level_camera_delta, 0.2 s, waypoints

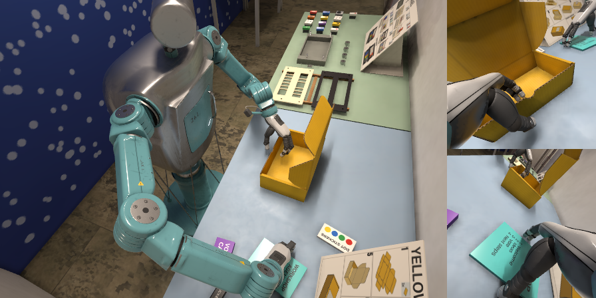R 62 794 228, 0 100 0, 64 0 77, 96, tips 15 -20 119, 21 113 120, 4 115 121. L 113 760 638, -19 94 -28, -83 0 56, 50, tips 15 -14 124, 21 -79 125, 4 -79 125. Base. Camera 1590, -8 75 65, 99 11 0

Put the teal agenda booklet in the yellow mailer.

R501502500501500499500t500500500i500500500m500500500 L500500500500500500501t500500500i500500500m501500500
